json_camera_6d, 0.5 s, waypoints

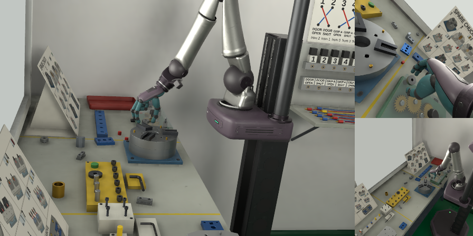R -123 6 1811, -12 94 30, -95 -2 -32, 44, tips 15 17 124, 23 76 125, 6 76 125, -10 40 66, -21 39 60. Base. Camera 631, 11 -95 -30
{"arm": {"position": [-0.123, 0.006, 1.811], "rotation": [0.293, 0.328, -0.898, -0.948, -0.021, -0.316], "gripper": 0.044, "thumb": [0.015, 0.017, 0.124], "index": [0.023, 0.076, 0.125], "middle": [0.006, 0.076, 0.125], "ring": [-0.010, 0.040, 0.066], "little": [-0.021, 0.039, 0.060]}, "base": [0.000, 0.000, 0.000]}

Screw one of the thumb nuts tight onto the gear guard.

{"arm": {"position": [-0.123, 0.007, 1.812], "rotation": [0.965, 0.177, -0.192, -0.235, 0.265, -0.935], "gripper": 0.044, "thumb": [0.015, 0.017, 0.124], "index": [0.023, 0.076, 0.125], "middle": [0.006, 0.076, 0.125], "ring": [-0.010, 0.040, 0.065], "little": [-0.021, 0.039, 0.060]}, "base": [0.000, 0.000, 0.000]}
